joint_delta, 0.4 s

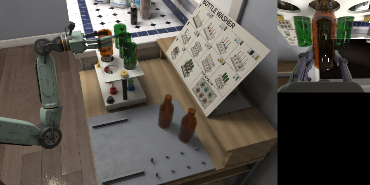R joints -3 42 -38 123 -29 -84 -149, 798 236 1081, 100 1 0, -1 100 0, 56. Torso joints 620. Base. Camera 689 -602 1582, 21 68 -70, 96 -28 1

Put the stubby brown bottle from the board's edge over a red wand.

R532409463506452571529490 B500500500
